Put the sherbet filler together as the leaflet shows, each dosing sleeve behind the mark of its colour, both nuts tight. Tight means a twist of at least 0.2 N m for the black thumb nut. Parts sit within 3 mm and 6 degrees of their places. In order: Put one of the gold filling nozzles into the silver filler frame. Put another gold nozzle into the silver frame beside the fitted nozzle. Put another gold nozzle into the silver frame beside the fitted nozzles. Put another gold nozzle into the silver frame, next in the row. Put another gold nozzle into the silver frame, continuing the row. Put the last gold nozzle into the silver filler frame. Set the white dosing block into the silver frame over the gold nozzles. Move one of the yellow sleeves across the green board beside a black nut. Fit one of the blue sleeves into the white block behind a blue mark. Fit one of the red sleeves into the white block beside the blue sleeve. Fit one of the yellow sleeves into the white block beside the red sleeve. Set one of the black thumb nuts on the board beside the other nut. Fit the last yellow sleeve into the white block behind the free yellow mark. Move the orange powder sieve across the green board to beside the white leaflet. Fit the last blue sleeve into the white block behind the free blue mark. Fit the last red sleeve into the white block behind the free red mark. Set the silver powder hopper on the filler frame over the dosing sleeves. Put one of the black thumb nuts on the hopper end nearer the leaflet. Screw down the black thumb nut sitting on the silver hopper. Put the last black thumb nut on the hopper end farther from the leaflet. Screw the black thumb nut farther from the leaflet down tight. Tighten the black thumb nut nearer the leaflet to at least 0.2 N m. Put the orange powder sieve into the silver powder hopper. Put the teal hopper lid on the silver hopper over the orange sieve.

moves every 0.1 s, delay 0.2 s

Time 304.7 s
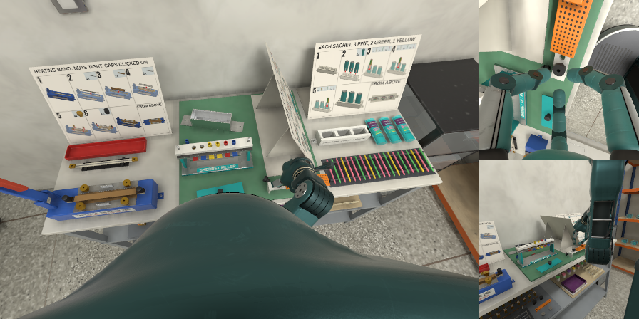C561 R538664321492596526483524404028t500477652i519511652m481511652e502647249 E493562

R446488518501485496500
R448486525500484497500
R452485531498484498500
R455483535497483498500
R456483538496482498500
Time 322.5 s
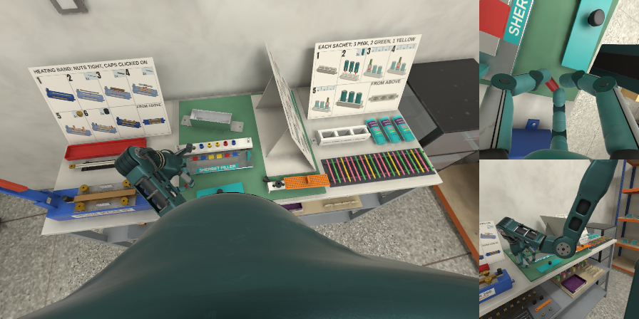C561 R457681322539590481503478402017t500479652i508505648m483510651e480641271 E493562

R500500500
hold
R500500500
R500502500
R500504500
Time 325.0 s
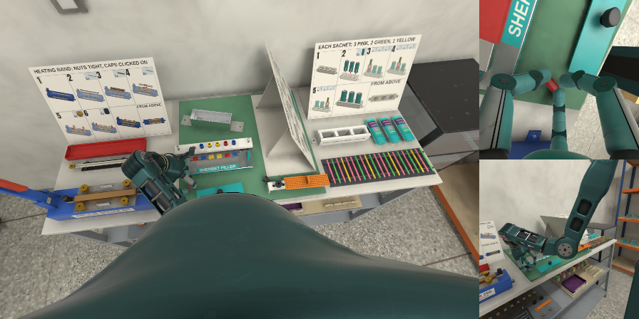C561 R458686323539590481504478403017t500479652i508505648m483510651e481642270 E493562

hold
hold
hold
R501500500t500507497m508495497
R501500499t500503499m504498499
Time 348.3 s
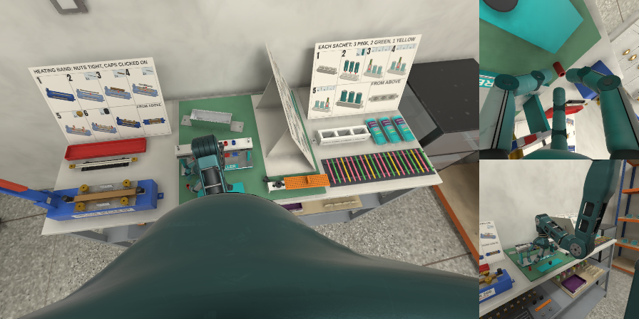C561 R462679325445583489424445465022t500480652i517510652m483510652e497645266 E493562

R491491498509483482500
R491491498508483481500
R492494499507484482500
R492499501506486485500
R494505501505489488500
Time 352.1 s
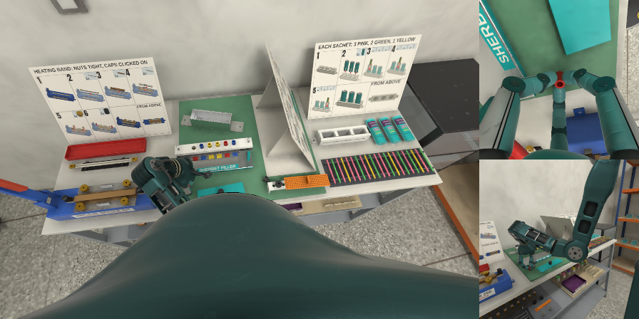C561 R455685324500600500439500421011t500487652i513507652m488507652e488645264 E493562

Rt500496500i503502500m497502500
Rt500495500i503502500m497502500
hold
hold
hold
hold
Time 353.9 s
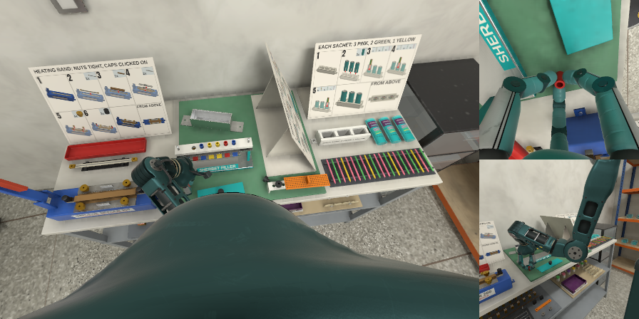C561 R455686324500600500439500421009t500488652i512507652m489506652e488645264 E493562

R500494499m512493493
R500485499
R501475500500499500500
R502468501
R505461507501498500500
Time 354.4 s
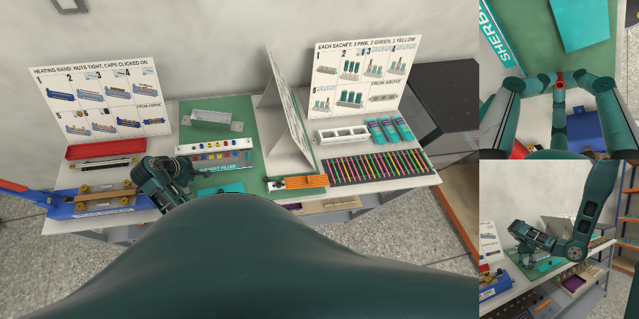C561 R455683324500600500439500421008t500488652i512507652m489506652e488644264 E493562

R508454516501495500500
R510453525501493500500
R511456531501492499500
R510463537500493499500
R508470540499493500500
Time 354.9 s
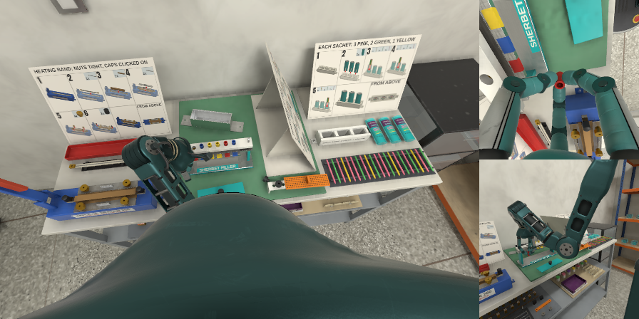C561 R458662330500600502444501417008t500488652i512507652m489506652e483642272 E493562

R506483537499495500500
R505497530499496500500
R504508519
R502514508
R501512502
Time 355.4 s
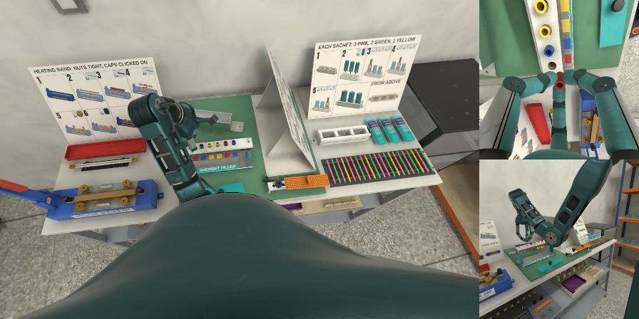C561 R462650348500600500454500411008t500488652i512507652m489506652e479634288 E493562

R500506500
hold
hold
hold
R500501500500500501500
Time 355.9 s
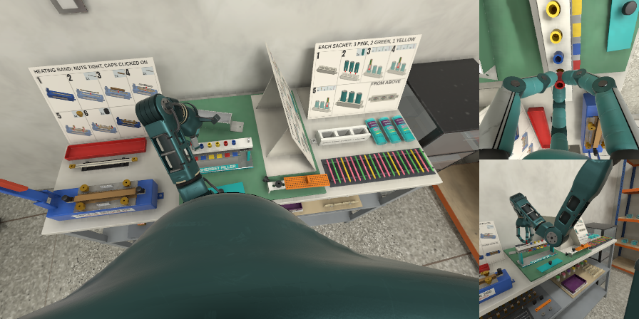C561 R462655350500600500454500411008t500488652i512507652m489506652e481635287 E493562

R500503500
R501505500501500501500
R501505500
R501504500
R500504500
R500504500
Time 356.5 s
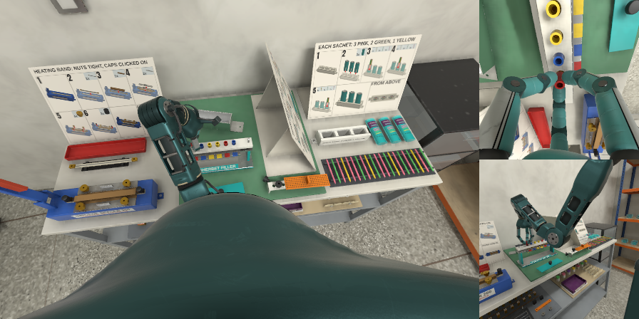C561 R463656350499600501454500411008t500488652i512507652m489506652e481636286 E493562

R500505500
R500500500
hold
hold
hold
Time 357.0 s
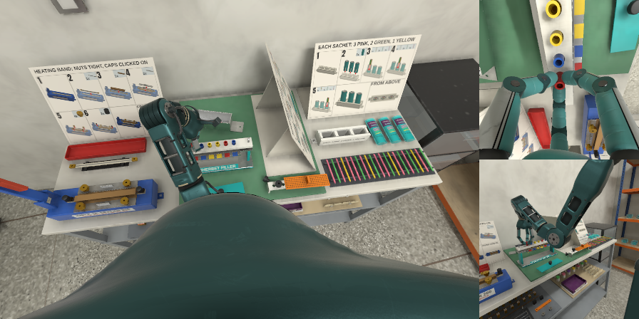C561 R463657351499600501454501411008t500488652i512507652m489506652e482636286 E493562

hold
hold
R500496500
R500493500
hold
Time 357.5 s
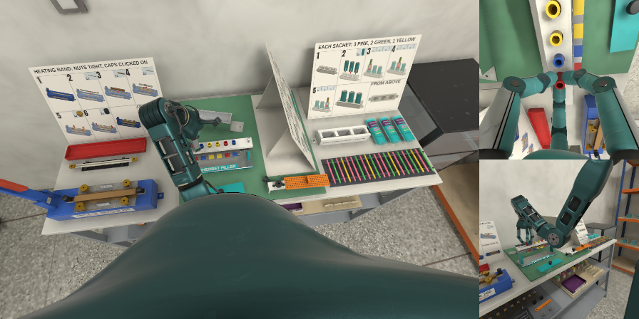C561 R463657351499600501454500411008t500488652i512507652m489506652e482636286 E493562

hold
hold
R500500499500500502500
R500502499501500505500
R501504499502500505500
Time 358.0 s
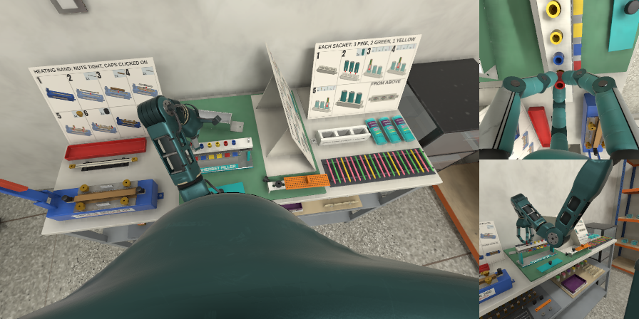C561 R463655350499600501454500411008t500488652i512507652m489506652e481636287 E493562

R501506499
R500506500
R500506500
R500505500
hold
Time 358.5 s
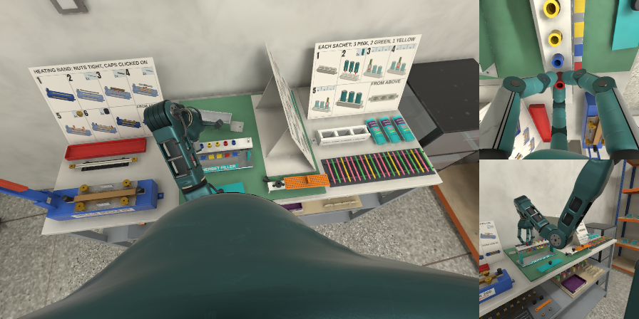C561 R462658350493600503454500411008t500488652i512507652m489506652e483637285 E493562

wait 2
R500499500t500505497i493496496m507496496
Rt500501500i499500500m501500500
Rt500499500i501500500m499500500
R500498500t500499500i501501500m499501500
Rt500498499i502501499m498501499
R500497500t500497500
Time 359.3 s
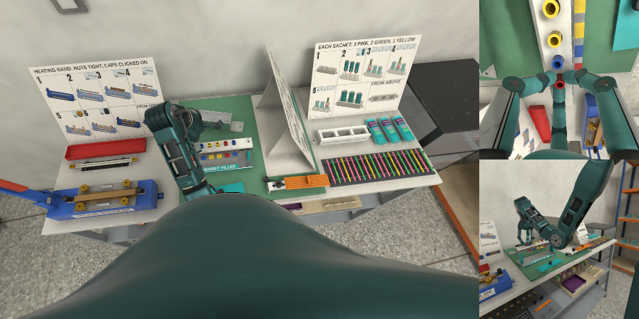C561 R463658350494600503454500411011t500487652i513507652m488507652e484637284 E493562

R500491500t500494500i504503500m495503500
R500485500
R500488500
R500495500
R500499500
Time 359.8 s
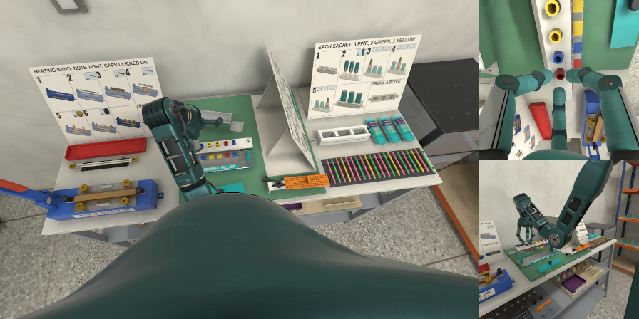C561 R463654350493600503454500411022t500481652i517510652m483510652e483636286 E493562

hold
R500500501500501501500
R501498505500506504500
R503496510500513508500
R505494515499521512500
R506495519499527516500
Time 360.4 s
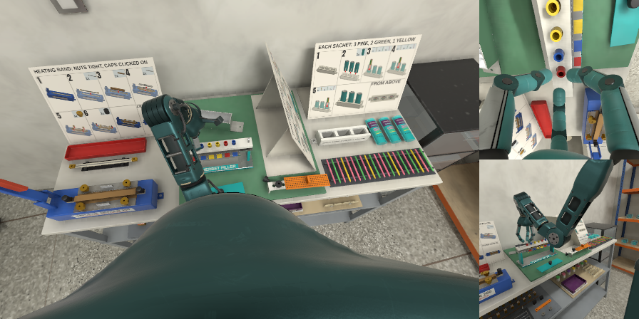C561 R463653350493600503453499412024t500480652i518510652m482510652e483636287 E493562

R505497522500529518500
R504500522500530518500t500496500i503502500m497502500
R503502521500530517500t500490500i508504500m492504500
R503504520500530517500t500485500i512507500m488507500
R503506520500530518500t500483500i515509500m485509500
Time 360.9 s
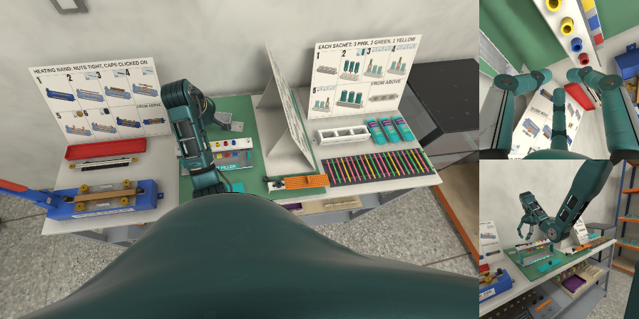C561 R464651360470595510424482438024t500480652i518510652m482510652e486633294 E493562

R503507520500531518500t500482500i516509500m484509500
R502507519500531517500t500482500i517510500m483510500
R501507519500531517500t500484500i515508500m485508500
R501506518499531517500t500490500
R502505517498532517500
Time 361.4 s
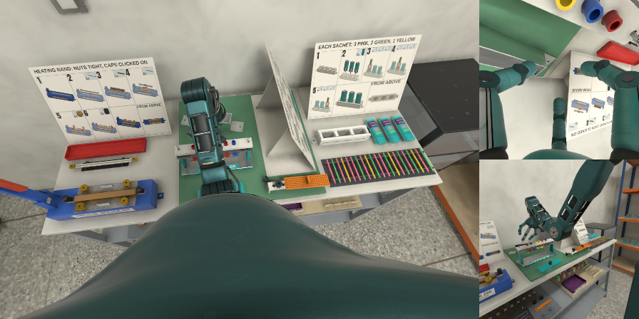C561 R465654372452581533413453489071t500455652i537522652m463522652e490633295 E493562

R502504517497532517500
R501503517497532517500
R501504515496532516500
R502504513495533515500
R502504512494533515500
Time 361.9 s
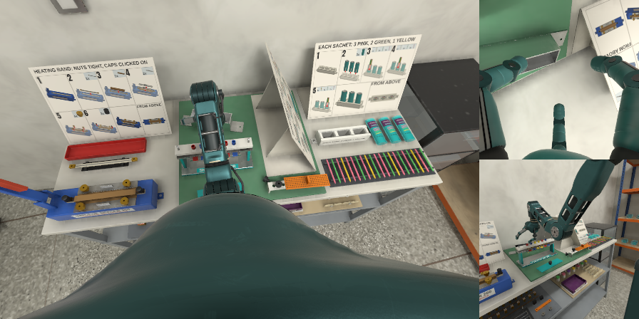C561 R465656381455569557438430536092t500445652i547527652m453527652e492632296 E493562

R502504511493533515500
R502503510493533515500
R501502509492533514500
R501503508492532514500
R502504508492532514500
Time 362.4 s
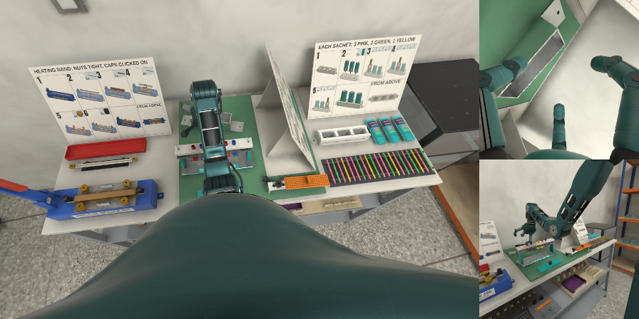C561 R467658387474566570483425564092t500445652i547527652m453527652e491630299 E493562

R502503508492533514500
R502502508492533515500
R502502508492532515500
R503503508492532515500
R503502509492532514500
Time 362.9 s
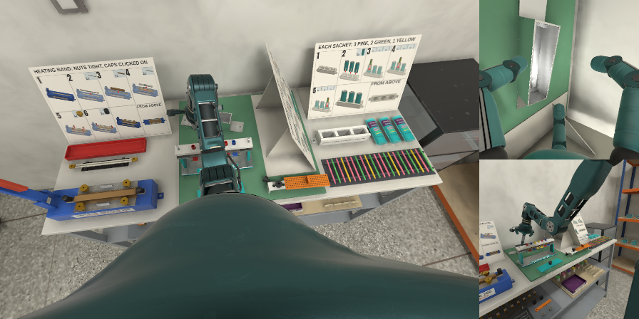C561 R468660392500574567546440566092t500445652i547527652m453527652e490627303 E493562

R503503508492533514500
R503502508492533515500
R504502508492533515500
R504501509492532515500
R503502508492532515500
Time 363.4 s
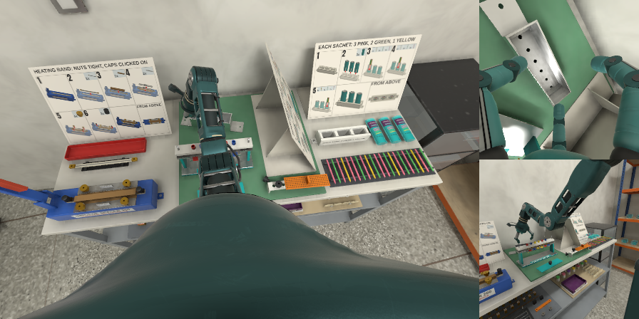C561 R469662395514584553585463537092t500445652i547527652m453527652e490621309 E493562

R504503507492532516500
R504504507492532516500
R504505508492532515500
R504506507492531515500
R504510506493528513500
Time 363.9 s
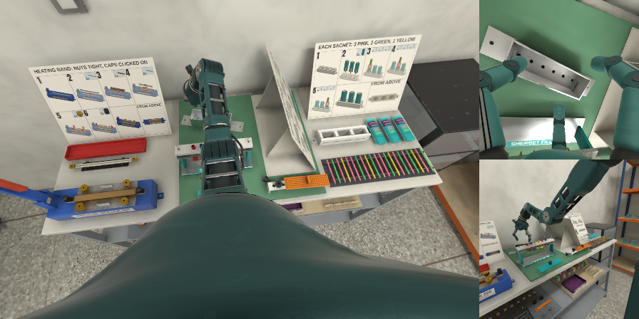C561 R472664399513595528598493480092t500445652i547527652m453527652e492615315 E493562

R504515504495522511500
R502518502497513506500
R501517500499506502500
R500510499
R500504499501500500500
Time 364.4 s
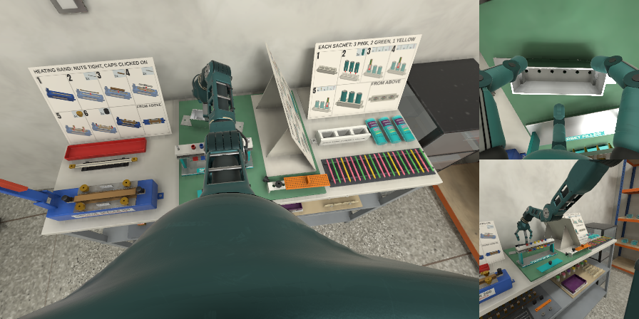C561 R473670402502599513580506440092t500445652i547527652m453527652e494612318 E493562

hold
R500500500
R500501500
R499506500
R498512499
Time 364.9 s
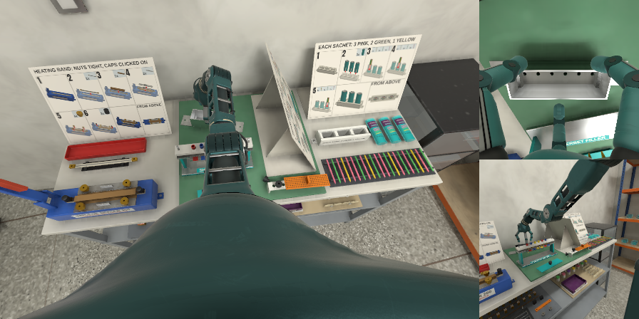C561 R473672402502599514579507439092t500445652i547527652m453527652e494613317 E493562

R498515499
R498516499500501500500
R499514500
R500512500
R500507500
